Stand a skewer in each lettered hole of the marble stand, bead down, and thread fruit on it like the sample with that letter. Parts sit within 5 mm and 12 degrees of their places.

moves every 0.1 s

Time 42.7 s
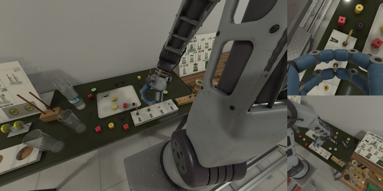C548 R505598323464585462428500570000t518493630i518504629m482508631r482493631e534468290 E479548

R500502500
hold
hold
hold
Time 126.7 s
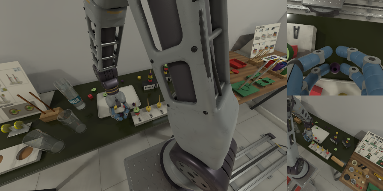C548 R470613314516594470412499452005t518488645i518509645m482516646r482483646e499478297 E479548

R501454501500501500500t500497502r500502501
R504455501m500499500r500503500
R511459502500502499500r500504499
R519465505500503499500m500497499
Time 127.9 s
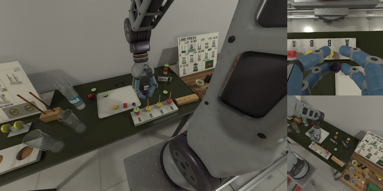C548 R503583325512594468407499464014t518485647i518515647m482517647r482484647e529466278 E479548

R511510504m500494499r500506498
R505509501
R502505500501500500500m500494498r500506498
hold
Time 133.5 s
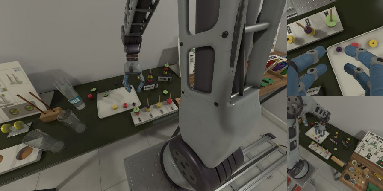C548 R485593346500594465400500500033t518476647i518525647m482524646r482476647e518474300 E479548

R466512537501517500500
R465514537500518500500
R465513537500518501500
R466513537501517501500
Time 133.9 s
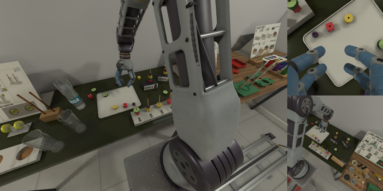C548 R470598362492594466403501526033t518476647i518525647m482524646r482476647e511483314 E479548

R465514537501517501500
R464514537501518501500
R465513538501518500500
R466512538501517500500
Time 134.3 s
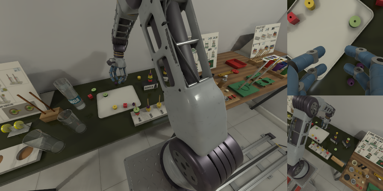C548 R455604379484594470413501550033t518476647i518525647m482524646r482476647e503493325 E479548

R468513535500515501500
R472513529500512501500
R480516520501507501500
R488518512501504501500
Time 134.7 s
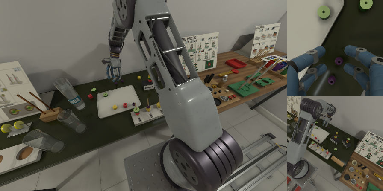C548 R444611390479594473422500562033t518476647i518525647m482524646r482476647e497505334 E479548

R494515506
R498510502
R500505500
hold
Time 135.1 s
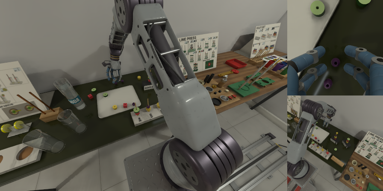C548 R443614391478594473422500563033t518476647i518525647m482524646r482476647e496508336 E479548

hold
hold
R500504499
R499510498
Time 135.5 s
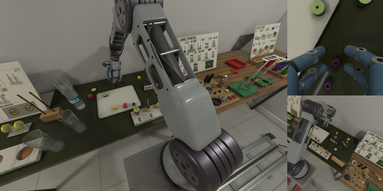C548 R443616391478594473422500563033t518476647i518525647m482524646r482476647e496508336 E479548

R499516498
R499518499
R499515500
R499509499
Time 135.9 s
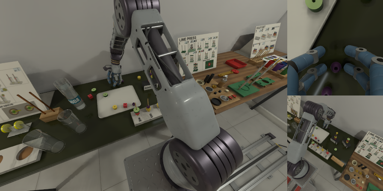C548 R443622390478594473422500563033t518476647i518525647m482524646r482476647e495511338 E479548

R500504500
hold
hold
hold
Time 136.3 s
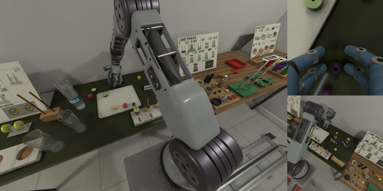C548 R443623390478594473422500563033t518476647i518525647m482524646r482476647e495512338 E479548

Rr500499500
hold
hold
Rt500504500i500496500m500497500r500503500
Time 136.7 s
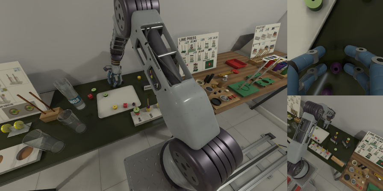C548 R443623390478594473422500563033t518476647i518525647m482524646r482476646e495512338 E479548

Rt500505500i500495500m500496500r500505500
Rt500505500i500495500m500496500
Rt500505500i500495500m500496500r500505500
Rt500505500i500495500m500496500r500505500
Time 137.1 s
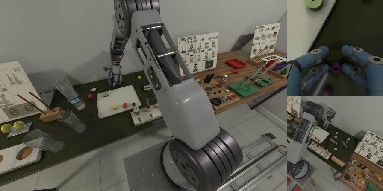C548 R443623390478594473422500563022t518482647i518519647m482520646r482480646e495512338 E479548

Ri500496500m500496500r500505500
Rt500502499i500496499r500503499
Rt500505498i500493498m500494498r500507498
R500497500t500499500i500499500m500497500r500503500
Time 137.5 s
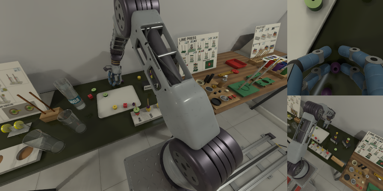C548 R443623390478594473422500563011t518487646i518514646m482517646r482484646e495512338 E479548

R500490500t500498501
R502482498i500503501
R506476496500499499500m500496500
R515475489500497499500r500503499
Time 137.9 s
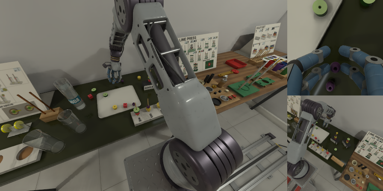C548 R444616389479594473422500563014t518485647i518515647m482517647r482483647e496507336 E479548

R526480481500493500500m500496499r500504499
R536483474500488500500
R540485471500484500500m500496498
R541484470500482500500m500495498r500505499
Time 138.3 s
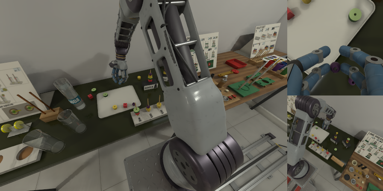C548 R460607377484594470411499547014t518485647i518515647m482516647r482483647e504495328 E479548

R541484470499482499500
R541484469499482499500
R543487469499482499500r500506498
R544488469499482499500m500495498
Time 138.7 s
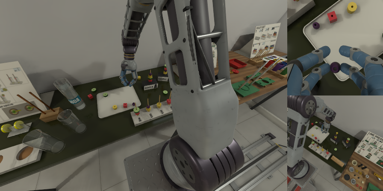C548 R479601364492594467402500522014t518485647i518515647m482516647r482484647e512485318 E479548

R542487468500481500500
R541486468500481500500
R542486469499482499500m500494498r500506497
R542486471499482499500r500507497
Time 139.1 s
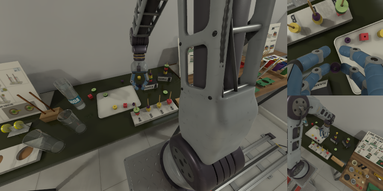C548 R495596352500594466400499498014t518485647i518515647m482516647r482484647e520476306 E479548

R542485471500482499500
R540485471500482499500
R537485472499483499500m500493498
R533487475499487499500
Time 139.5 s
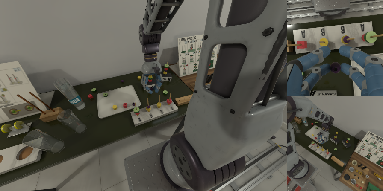C548 R512590339509594467404499472014t518485647i518515647m482516647r482484647e528469291 E479548

R528490480500492499500m500493497r500507498
R521493485500496499500
R513495491500498499500
R506497495m500492498
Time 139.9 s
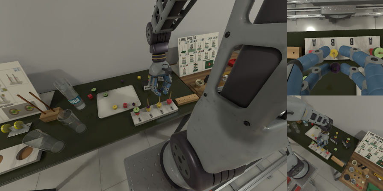C548 R521586332512594468406500465014t518485647i518515647m482516646r482484647e532467282 E479548

Rr500508498
R501500500r500508497
Rm500492497
Rr500509497
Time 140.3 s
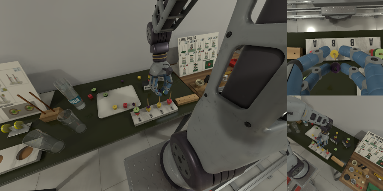C548 R522586332512594468406500465014t518485647i518515647m482516647r482484647e532466281 E479548

hold
hold
R501501497498500499500
R502502494497500497500m500491497
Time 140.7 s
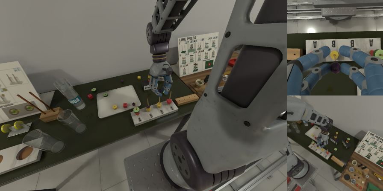C548 R522586331513593467406501465014t518485647i518515647m482516647r482484647e532466282 E479548

R502504494496500496500r500509497
R500504496496500496500
R499505499
R499507499
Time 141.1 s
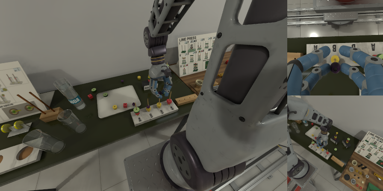C548 R523588330518591463407504464014t518485647i518515647m482516647r482484647e531467285 E479548

R500512499r500510497
R501517500m500490497
R503524499
R504530498m500490496
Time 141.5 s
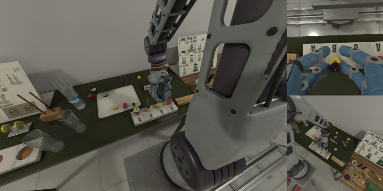C548 R523597329518591463407503465014t518485647i518515647m482516647r482484647e529469291 E479548

R504530498
R502526499
R501518500m500490496
R501511500r500511496
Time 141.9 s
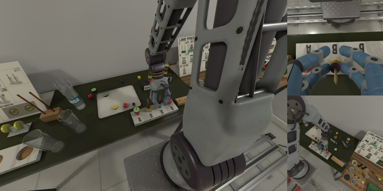C548 R524606329518591463407503464014t518485647i518515647m482516647r482484647e527472299 E479548

R501505499
R500502500
hold
hold
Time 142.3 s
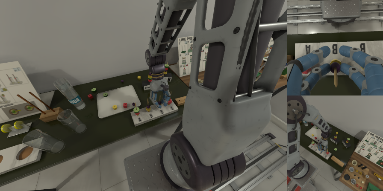C548 R524608329518591463407503464014t518485647i518515647m482516647r482484647e527472300 E479548

hold
Rt500496500i500504500m500494497r500507496
Rt500493500i500508500m500498497r500503496
Rt500490500i500510500m500503498r500497497
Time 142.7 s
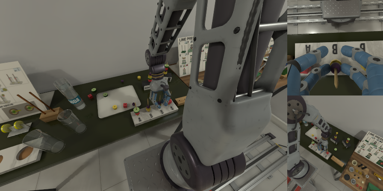C548 R524608329518591463407503464025t518479647i518520647m482517645r482484645e527472300 E479548

Rt500490500i500511500m500508498r500492498
Rt500493500i500508500m500510500r500489500
R500500500500500499500t500496500m500510501r500489502
Rm500507502
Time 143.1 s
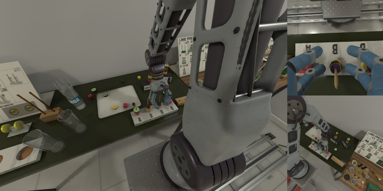C548 R524608329518591463407504464042t518471647i518529647m482527645r482473645e527472300 E479548

Rr500496502
hold
hold
R500494499503500504500
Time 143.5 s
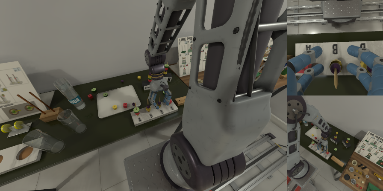C548 R524607329518591463407504464043t518470647i518529647m482529646r482470646e527472300 E479548

R501486498506500507500
R501473497
R501464499501500502500
R502461503
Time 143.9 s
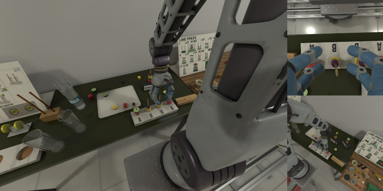C548 R525595328512594468406500465043t518470647i518529647m482530646r482470647e531468287 E479548

R504466508501500500500
R507476516501500500500
R510487522501500501500
R514501531502500501500
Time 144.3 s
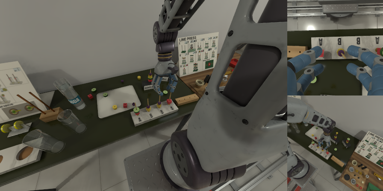C548 R528586336511595470406499465043t518470647i518529647m482530646r482470647e534466282 E479548

R518510536
R521518542502500500500
R521523543503500501500
R519527538503500501500
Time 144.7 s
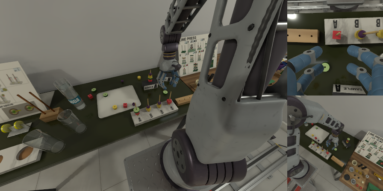C548 R536593352510596472406499465043t518470647i518529647m482530646r482470647e535471298 E479548

R515530532504499500500
R511534524504499500500
R507536517503500501500
R505535509
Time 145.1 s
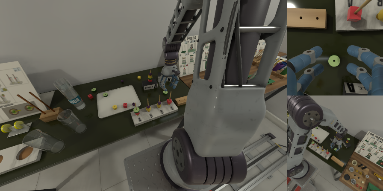C548 R541609363508597476406499465043t518470647i518529647m482530646r482470647e537478313 E479548

R502531505
R500522502
R500513500
R500506499
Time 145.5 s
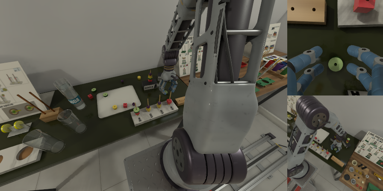C548 R542618364509597477407500464043t518470647i518529647m482530646r482470647e537482320 E479548

hold
hold
hold
R500506500
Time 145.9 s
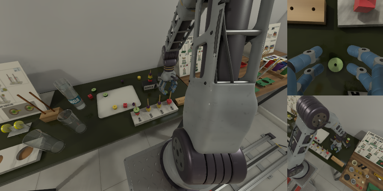C548 R542618364509597477407500464043t518470647i518529647m482530646r482470647e537482320 E479548

R501512500
R501513500
R500510500
R500506501
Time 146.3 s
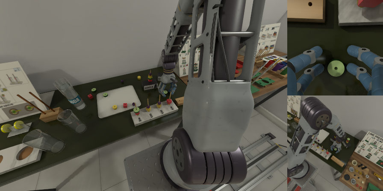C548 R542623364509597477407500464043t518470647i518529647m482530646r482470647e537485324 E479548

hold
R500500500
hold
hold
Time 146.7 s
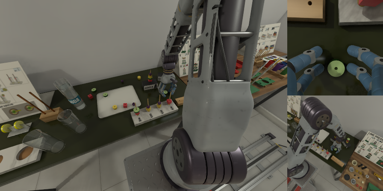C548 R542623364509597477407500464043t518470647i518529647m482530646r482470646e537485324 E479548

Rt500504500i500496500m500497500r500503500
Rt500506500i500495500m500496500r500505500
Ri500495500m500496500
Rt500506500i500495500m500496500r500505500
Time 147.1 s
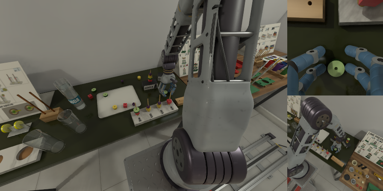C548 R542623364509597477407500464033t518476647i518525647m482526646r482475646e537485324 E479548

Ri500495500m500496500r500505500
Rm500496500
Rt500503499i500497499r500503499
Rt500500499i500499500m500497500r500502500
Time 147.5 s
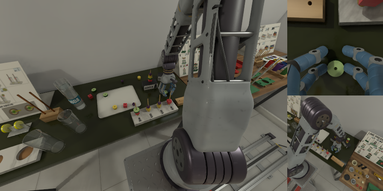C548 R542623364509597477407500464024t518481646i518520646m482523647r482478646e537485324 E479548

R500498500t500499500m500497500
R500493500m500496500r500503500
R500483500
R499472499m500496499
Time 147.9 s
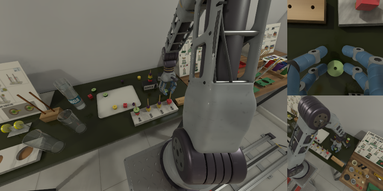C548 R542620364509597477407500464025t518479647i518520647m482522647r482478647e537483321 E479548

R498464494r500504499
R496460487m500495499
R495461479r500505499
R495465472500500500500
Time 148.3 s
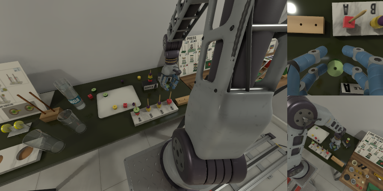C548 R540601357509597478407500464025t518479647i518520647m482522647r482478647e536475307 E479548

R495469467m500495499r500506499
R494472466
R494476469
R496481475m500494498r500506498
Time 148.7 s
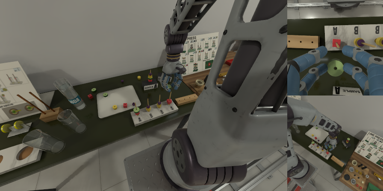C548 R538590344509597478407500464025t518479647i518520647m482522647r482478647e536468288 E479548

R498487483
R499491490m500493498
R500495495r500507498
hold
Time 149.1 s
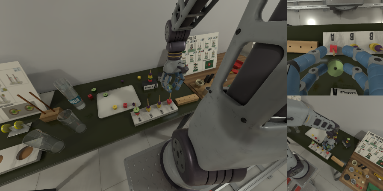C548 R537587339509597478407500464025t518479647i518520647m482522647r482478647e536466280 E479548

R500500500m500493498
hold
R500500500m500492498r500508498
hold
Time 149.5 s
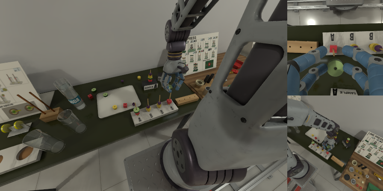C548 R537587339509597477407500464025t518479647i518520647m482522647r482478647e536466280 E479548

Rm500492497
hold
Rm500491497r500508497
Rr500509497
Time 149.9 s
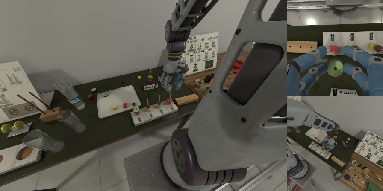C548 R537587339509597477407500464025t518479647i518520647m482521647r482478647e536466280 E479548

R501500498500500499500
R503501493499500498500
R504503490498500496500
R503503492497500495500r500510497
